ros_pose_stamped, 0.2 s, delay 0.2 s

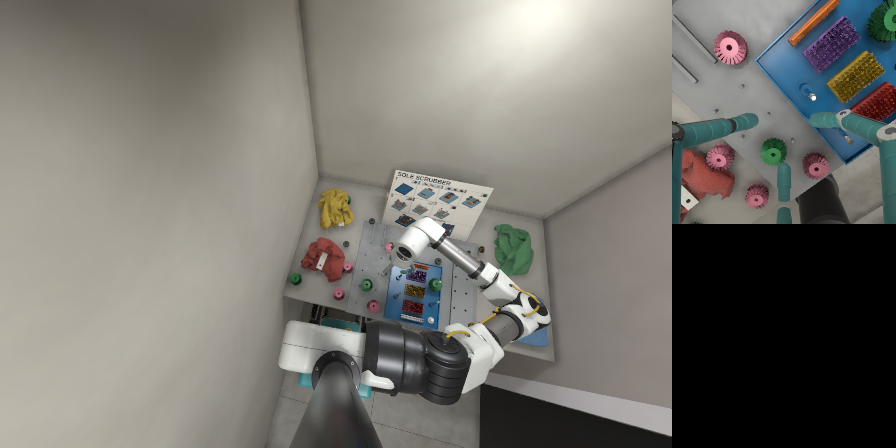R 343 -179 958, 0 1 -100, -97 -26 0, 63, tips 0 -38 199, 33 19 199, -33 19 199. Base. Camera 32 1 2031, 40 7 -92, 16 -99 0
pose: {position: {x: 0.3426, y: -0.1790, z: 0.9582}, orientation: {x: -0.793, y: 0.609, z: 0.002, w: 0.002}}
gripper: {position: 0.0630}
thumb: {thumb_x: 0.0000, thumb_y: -0.0378, thumb_z: 0.1992}
index: {index_x: 0.0327, index_y: 0.0188, index_z: 0.1992}
middle: {middle_x: -0.0329, middle_y: 0.0192, middle_z: 0.1993}
base: {forward: 0.0000, left: 0.0000, turn_left: 0.000}

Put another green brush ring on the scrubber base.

pose: {position: {x: 0.3432, y: -0.1750, z: 0.9589}, orientation: {x: -0.794, y: 0.609, z: 0.002, w: 0.001}}
gripper: {position: 0.0627}
thumb: {thumb_x: 0.0000, thumb_y: -0.0380, thumb_z: 0.1992}
index: {index_x: 0.0330, index_y: 0.0188, index_z: 0.1993}
middle: {middle_x: -0.0327, middle_y: 0.0190, middle_z: 0.1993}
base: {forward: 0.0000, left: 0.0024, turn_left: 0.000}
